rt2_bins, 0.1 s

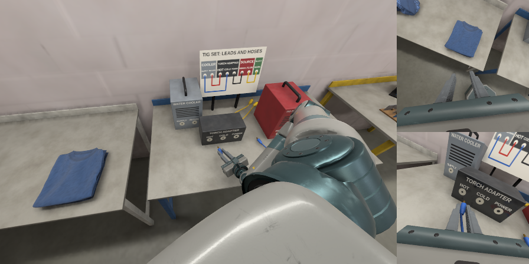R 404 -435 906, 87 -22 -43, -15 -97 19, 17. L 482 417 1220, 35 -16 -92, 2 -98 18, 42. Base. Head -37 50. Camera 115 -46 1648, 51 -39 -77, -60 -80 0

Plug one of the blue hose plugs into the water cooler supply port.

0 143 139 126 130 121 124 255 128 128 128 128 128 128 171 128 128 128 128 128
